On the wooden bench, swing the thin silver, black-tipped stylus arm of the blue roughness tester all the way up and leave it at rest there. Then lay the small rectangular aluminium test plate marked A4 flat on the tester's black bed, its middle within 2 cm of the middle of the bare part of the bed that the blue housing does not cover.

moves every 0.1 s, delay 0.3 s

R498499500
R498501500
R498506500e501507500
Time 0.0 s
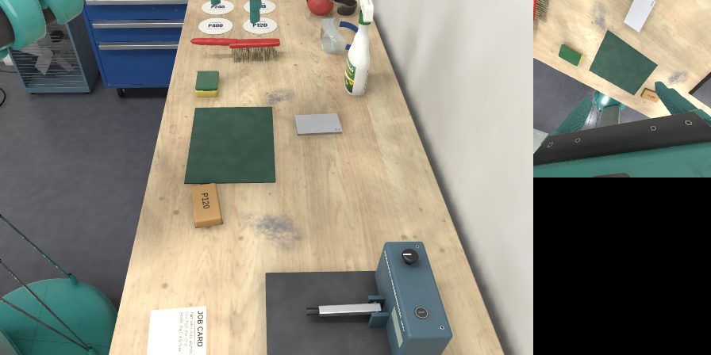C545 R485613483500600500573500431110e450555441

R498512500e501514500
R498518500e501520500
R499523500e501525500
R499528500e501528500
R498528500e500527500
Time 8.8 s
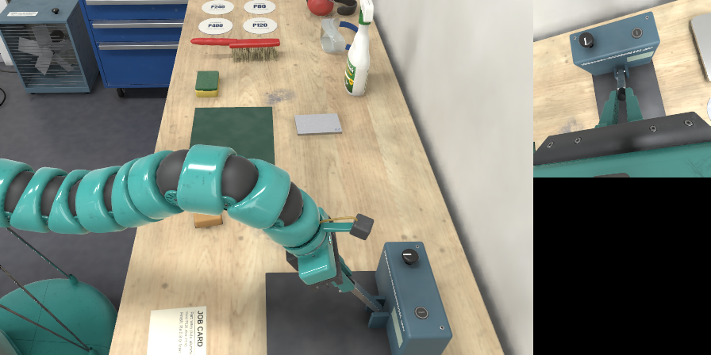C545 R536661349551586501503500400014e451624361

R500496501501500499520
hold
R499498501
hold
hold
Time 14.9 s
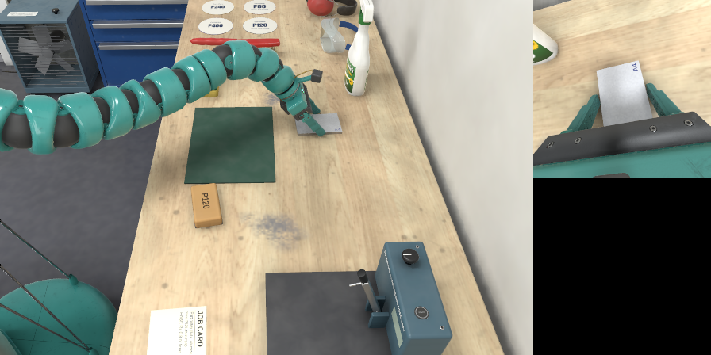C545 R538698496561579505508500400080e452645462

R497492500
R496483500
R495475500
R494471499
R495471499
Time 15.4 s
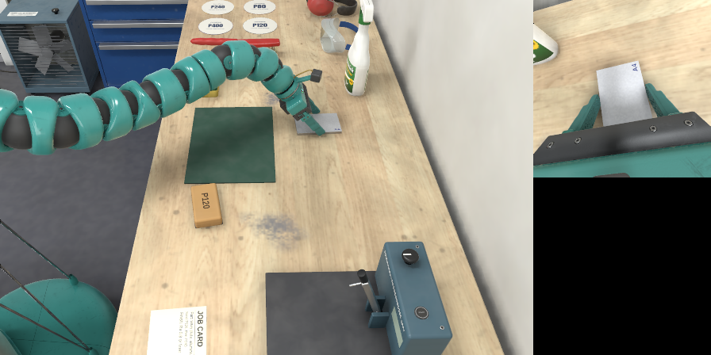C545 R538697496561579505508500400080e451645462

R496476499
R497487499
hold
hold
R499498500
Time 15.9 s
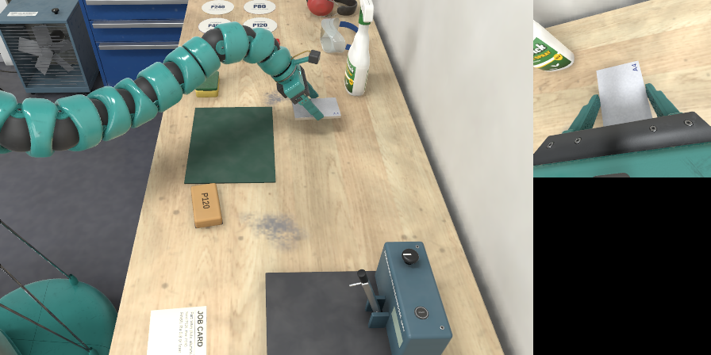C545 R536684496561579505508501400080e450640462

R498497498
R497497488
R496498475e496509486
R496498461
R495498452
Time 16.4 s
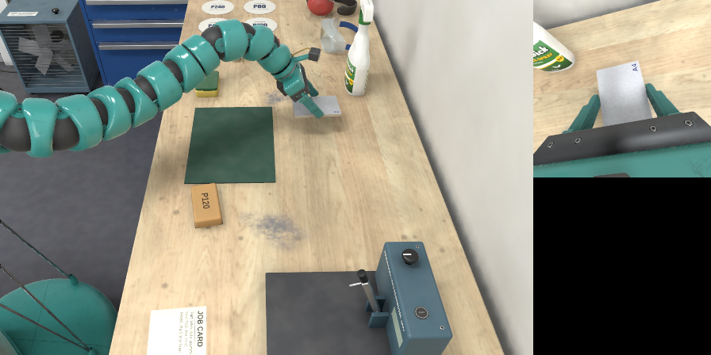C545 R535683495561579505508500400080e449640462

R494498447500501500500
R494498446
R495498445
R495499445499501500500
R495497445
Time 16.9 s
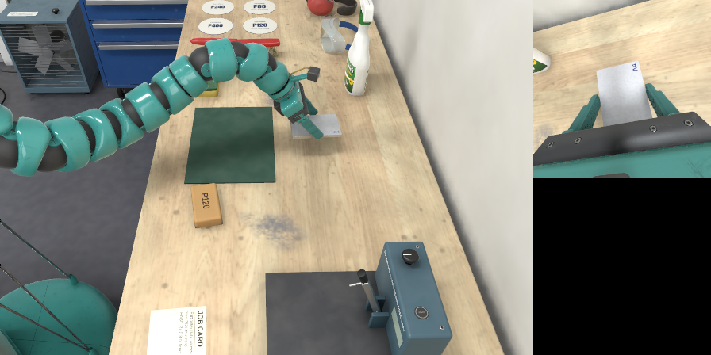C545 R533682472561579506508501400080e443648454

R494498446499501500500
R495496445
R495497445499501500500
R494497445
R494498445500501500500
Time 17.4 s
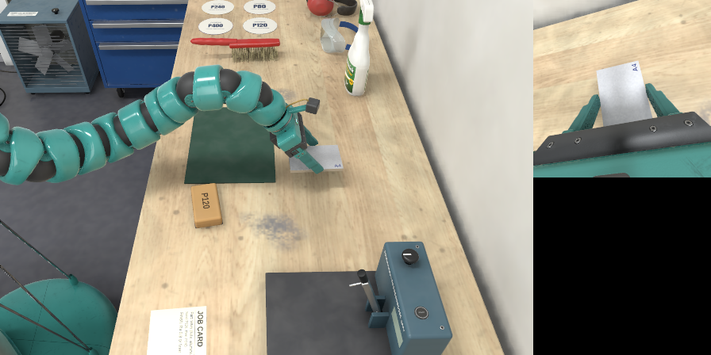C545 R531682442561579504506501400080e440653444

R495497444500502499500
R495497445
R494497446
R494496445e504497461
R495496445500501500500
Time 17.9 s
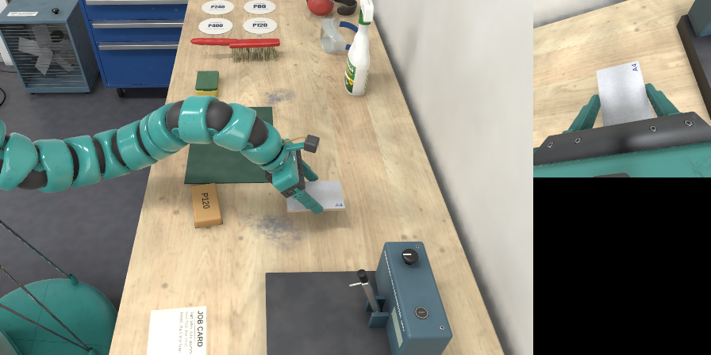C545 R529682413562579503504500400080e442656429

R495496444
R496497445
R497499445
R498499446
R500499447
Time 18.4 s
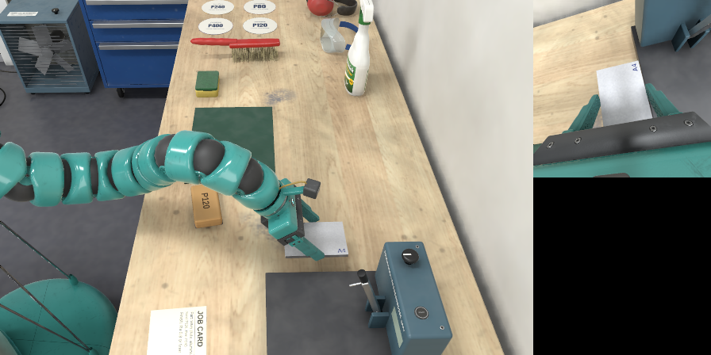C545 R527681383562579502503500400080e444655408

R501502449
R501507455
R501512472
R501515489
R501513499
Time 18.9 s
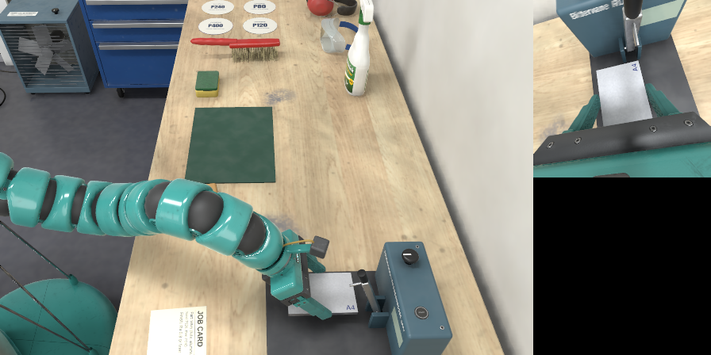C545 R528683354561579502503500400080e444654381

R500509501500501500523
R499504502
R499501501
hold
hold
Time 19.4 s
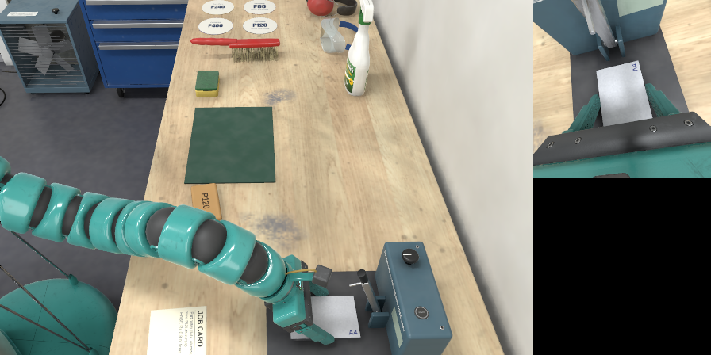C545 R529690349561579502503500400080e443656373

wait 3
R495491501
R490481500500500499503
R486470500500500497500
R483461500500500495506e494488508
R481459501500499494500
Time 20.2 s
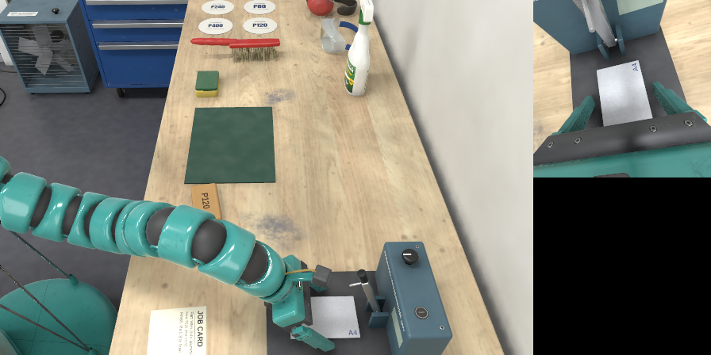C545 R529689349561579502503500400103e443656374

R480460500500499492500
R484468500500500493500
R490478500500500496500
R495489500500500498500
hold
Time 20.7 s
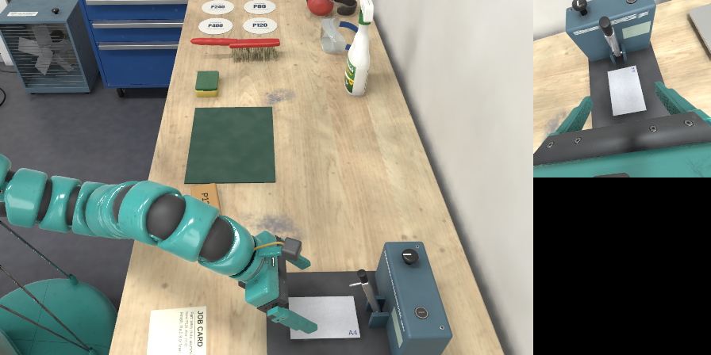C545 R520671349569572502503500400109e440652379

R499498500
hold
hold
hold
hold
